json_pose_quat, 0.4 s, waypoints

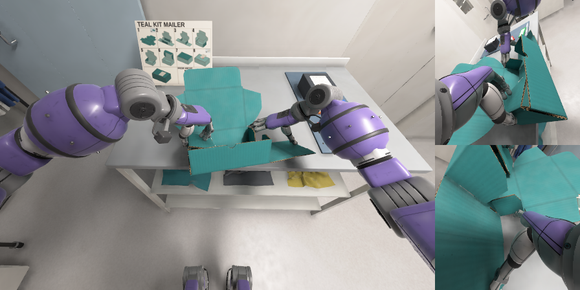R 521 -214 843, -4 -12 -99, 35 93 -13, 96, tips 16 -31 114, 26 138 102, 5 154 101, -17 145 97. L 442 57 949, 4 4 -100, -56 83 1, 42, tips 9 -5 124, 22 -63 123, 6 -60 123, -10 -42 56. Base. Head 0 54. Camera 150 0 1326, 58 0 -81, 0 -100 0
{"right": {"position": [0.521, -0.214, 0.843], "rotation": [0.010, -0.180, -0.981, 0.065], "gripper": 0.096, "thumb": [0.016, -0.031, 0.114], "index": [0.026, 0.138, 0.102], "middle": [0.005, 0.154, 0.101], "ring": [-0.017, 0.145, 0.097]}, "left": {"position": [0.442, 0.057, 0.949], "rotation": [0.024, -0.294, 0.956, 0.014], "gripper": 0.042, "thumb": [0.009, -0.005, 0.124], "index": [0.022, -0.063, 0.123], "middle": [0.006, -0.060, 0.123], "ring": [-0.010, -0.042, 0.056]}, "base": [0.000, 0.000, 0.000], "head": [0.001, 0.951]}

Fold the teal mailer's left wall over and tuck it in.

{"right": {"position": [0.518, -0.205, 0.842], "rotation": [0.010, -0.166, -0.984, 0.062], "thumb": [0.020, -0.030, 0.115], "index": [0.039, 0.149, 0.087], "ring": [-0.018, 0.145, 0.098]}, "left": {"position": [0.441, 0.060, 0.947], "rotation": [0.024, -0.289, 0.957, 0.009], "gripper": 0.012, "thumb": [0.016, -0.040, 0.119], "index": [0.023, -0.064, 0.123], "middle": [0.006, -0.058, 0.122]}, "head": [0.003, 0.950]}
